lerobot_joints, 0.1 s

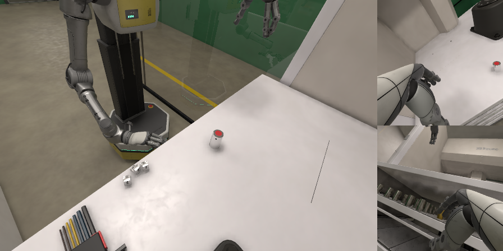R joints -3 17 4 85 120 -37 -92, 584 -247 694, 65 52 -56, 58 14 80, 59, tips 12 13 134, 25 89 136, 6 89 136, -12 90 131. L joints 105 49 -80 105 75 -79 81, 691 54 1210, 0 0 -100, -100 0 0, 104, tips 9 10 133, 25 -112 135, 6 -113 135, -11 -113 131. Torso joints 730. Camera 962 -581 1378, -40 56 -72, 73 68 12
{"right_j1.pos": -3.1, "right_j2.pos": 16.8, "right_j3.pos": 4.0, "right_j4.pos": 84.8, "right_j5.pos": 119.9, "right_j6.pos": -37.4, "right_j7.pos": -92.0, "right_grip.pos": 57, "right_thumb_x.pos": 12.5, "right_thumb_y.pos": 13.5, "right_thumb_z.pos": 134.3, "right_index_x.pos": 24.5, "right_index_y.pos": 88.8, "right_index_z.pos": 135.7, "right_middle_x.pos": 6.2, "right_middle_y.pos": 88.7, "right_middle_z.pos": 135.6, "right_ring_x.pos": -11.8, "right_ring_y.pos": 89.8, "right_ring_z.pos": 131.5, "left_j1.pos": 104.7, "left_j2.pos": 49.4, "left_j3.pos": -80.2, "left_j4.pos": 104.6, "left_j5.pos": 74.7, "left_j6.pos": -79.1, "left_j7.pos": 80.6, "left_grip.pos": 100, "left_thumb_x.pos": 8.8, "left_thumb_y.pos": 9.9, "left_thumb_z.pos": 133.1, "left_index_x.pos": 24.9, "left_index_y.pos": -112.5, "left_index_z.pos": 134.8, "left_middle_x.pos": 6.5, "left_middle_y.pos": -112.5, "left_middle_z.pos": 135.3, "left_ring_x.pos": -11.4, "left_ring_y.pos": -113.3, "left_ring_z.pos": 131.3, "t1.pos": 730.1}

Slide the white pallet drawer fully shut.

{"right_j1.pos": -4.8, "right_j2.pos": 17.0, "right_j3.pos": 4.0, "right_j4.pos": 87.0, "right_j5.pos": 120.1, "right_j6.pos": -37.6, "right_j7.pos": -91.4, "right_grip.pos": 66, "right_thumb_x.pos": 11.3, "right_thumb_y.pos": 8.6, "right_thumb_z.pos": 134.3, "right_index_x.pos": 24.5, "right_index_y.pos": 93.4, "right_index_z.pos": 135.7, "right_middle_x.pos": 6.2, "right_middle_y.pos": 93.4, "right_middle_z.pos": 135.6, "right_ring_x.pos": -10.9, "right_ring_y.pos": 94.5, "right_ring_z.pos": 131.3, "left_j1.pos": 104.7, "left_j2.pos": 49.4, "left_j3.pos": -80.2, "left_j4.pos": 104.7, "left_j5.pos": 74.6, "left_j6.pos": -79.2, "left_j7.pos": 80.6, "left_grip.pos": 100, "left_thumb_x.pos": 8.8, "left_thumb_y.pos": 9.9, "left_thumb_z.pos": 133.1, "left_index_x.pos": 24.9, "left_index_y.pos": -112.5, "left_index_z.pos": 134.8, "left_middle_x.pos": 6.5, "left_middle_y.pos": -112.5, "left_middle_z.pos": 135.3, "left_ring_x.pos": -11.4, "left_ring_y.pos": -113.3, "left_ring_z.pos": 131.3, "t1.pos": 730.2}
